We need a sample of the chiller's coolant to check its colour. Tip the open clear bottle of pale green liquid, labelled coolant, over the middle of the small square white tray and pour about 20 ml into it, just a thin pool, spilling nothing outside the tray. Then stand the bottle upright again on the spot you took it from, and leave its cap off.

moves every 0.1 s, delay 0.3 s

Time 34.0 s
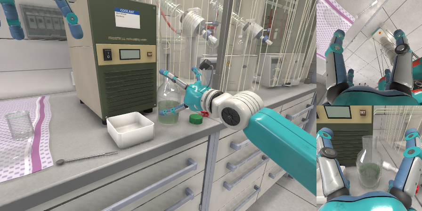C520 R516532373444500583559570540126t500411613i589500613m500589613r411500613e586554275 L459495298500600500583500556126t500573623i573500623m500427623r427500623e412451243

R494498508
R495498507
R496498506
R498499505
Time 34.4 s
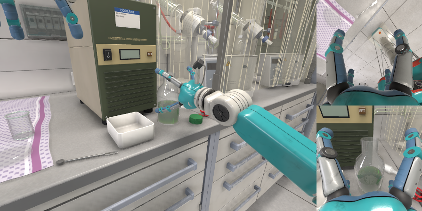C520 R513532378444500583559570540126t500411613i589500613m500589613r411500613e583554278 L459495298500600500583500556126t500573623i573500623m500427623r427500623e412451243

R498498504
R499498503
hold
R500498500
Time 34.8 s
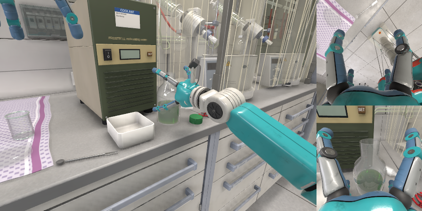C520 R511532381444500583559570540126t500411613i589500613m500589613r411500613e582553281 L459495298500600500583500556126t500573623i573500623m500427623r427500623e412451243

hold
hold
hold
R501500499t500505504i495500504m500495504r505500504
